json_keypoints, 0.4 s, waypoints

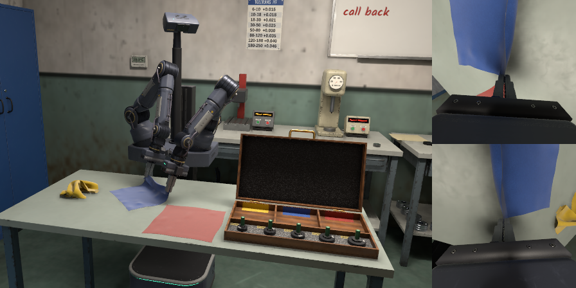R 346 -28 54, 23 -24 -94, 67 -66 33, 2. L 506 135 56, 23 -23 -94, -67 67 -33, 2. Base. Camera 1917 612 636, -95 -18 -24, -20 98 3
{"right": {"points": [317.7, 0.2, 167.5, 338.1, -21.1, 50.7, 353.0, -35.7, 58.0]}, "left": {"points": [477.7, 162.7, 169.7, 498.4, 142.2, 52.7, 513.2, 127.4, 60.0]}, "base": [0.0, 0.0, 0.000]}

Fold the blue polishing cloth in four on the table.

{"right": {"points": [293.8, 24.2, 141.0, 318.2, 0.1, 25.6, 331.4, -13.1, 32.8]}, "left": {"points": [453.9, 187.7, 142.8, 477.8, 163.1, 27.3, 491.0, 150.0, 34.6]}}
